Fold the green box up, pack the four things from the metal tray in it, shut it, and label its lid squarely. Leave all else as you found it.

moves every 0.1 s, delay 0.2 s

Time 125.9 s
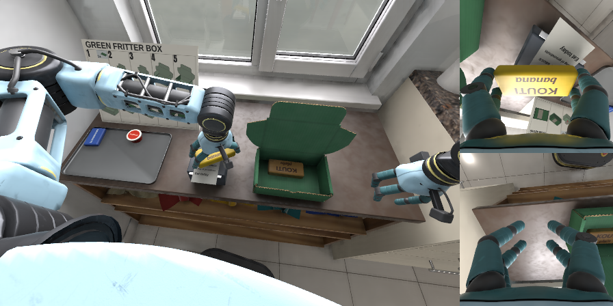C556 R603610298503600508402501520034t518475631i519525631m481525631r481475631e628561221 L498613329492597521405498470112t518568630i519431629m481433630r481566630e427546321 E517556

L575498476500529499500e566501506
L569500479500522498500e563503500
L565501482500515498500
L561503484500509498500
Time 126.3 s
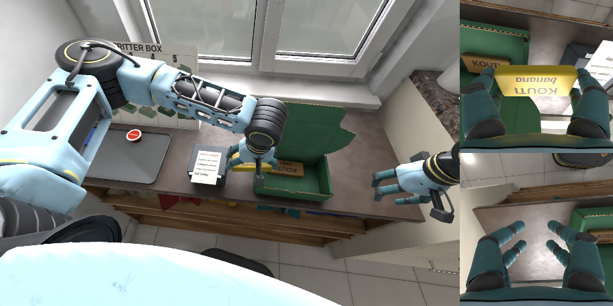C556 R603610298503600508402501520034t518475631i519525631m481525631r481475631e628561221 L524613321499597522400498505112t518568630i519431629m481433630r481566630e451546324 E517556

L558504486
L556506488
L552506490
L536504493
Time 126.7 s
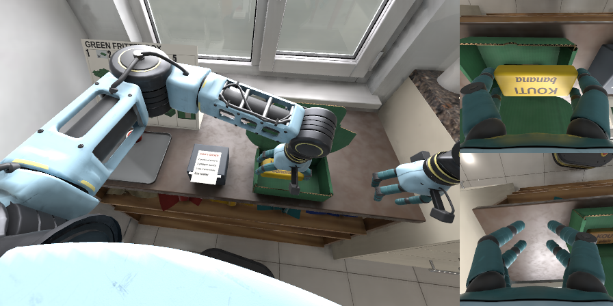C556 R603610298503600508402501520034t518475631i519525631m481525631r481475631e628561221 L543614317501598522401498512112t518568630i519431629m481433630r481566630e466547322 E517556

L518501496
L505500498
hold
hold
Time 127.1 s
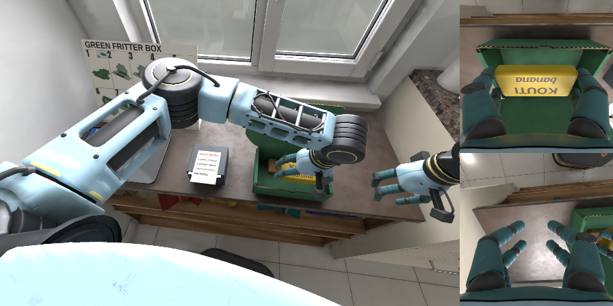C556 R603610298503600508402501520034t518475631i519525631m481525631r481475631e628561221 L554615315502598522401499513112t518568630i519431629m481433630r481566630e478550317 E517556

hold
L499514500
L498528501e502512498
L497538502t500489503e503517497
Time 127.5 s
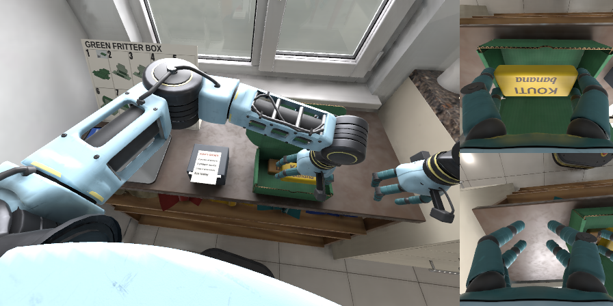C556 R603610298503600508402501520034t518475631i519525631m481525631r481475631e628561221 L554616315502597522401499513112t518568630i519431629m481433630r481566630e479550317 E517556

L497539502e502515497
L497535501e504517496
L498530501e504515496
L498522500
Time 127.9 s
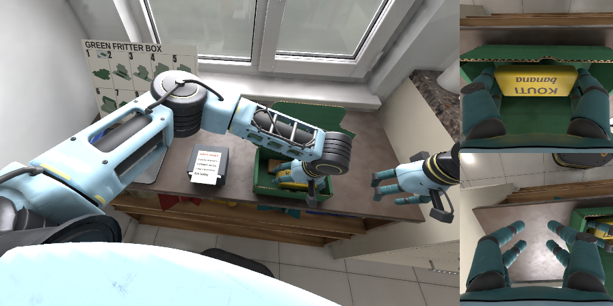C556 R603610298503600508402501520034t518475631i519525631m481525631r481475631e628561221 L554629316502598522401499513112t518567629i519431629m481433630r481566630e479555316 E517556

L498519501t500492503i500514505m500516505r500484505
L498514502t500498501i500503501m500506502r500494502
Lt500502499i500496498m500500501r500499500
Lt500502500m500500501r500499501
